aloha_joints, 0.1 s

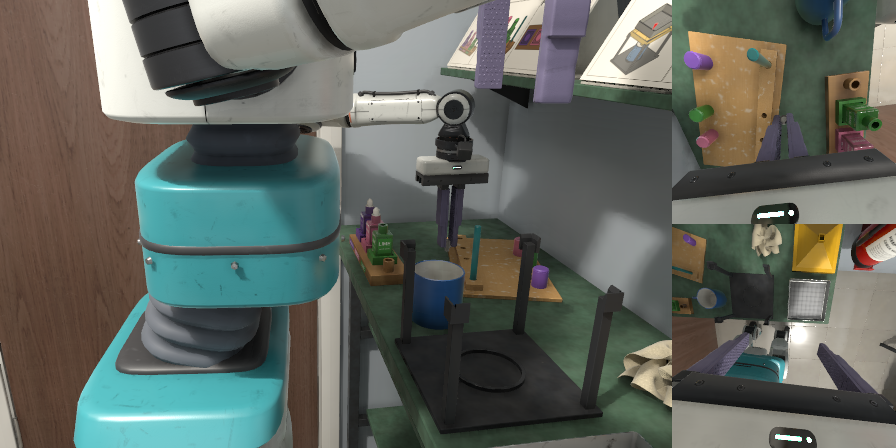R joints 103 32 -57 122 -57 115 -79, 277 -126 400, 0 0 -100, 0 -100 0, 128. L joints 12 63 -18 107 63 -94 -61, 383 411 61, 1 0 -100, -99 -10 -1, 11. Torso joints 403. Base. Camera 101 -575 427, 6 95 -32, 100 -6 1
[0.209, 1.094, -0.309, 1.876, 1.099, -1.636, -1.059, 0.09, 1.802, 0.557, -1.002, 2.128, -0.989, 2.014, -1.378, 1.00, 0.403, 0.000, 0.000, 0.000]

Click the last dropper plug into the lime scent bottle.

[0.111, 1.180, -0.235, 1.966, 1.168, -1.617, -1.018, 0.00, 1.802, 0.557, -1.002, 2.129, -0.989, 2.014, -1.377, 1.00, 0.403, 0.000, 0.000, 0.000]
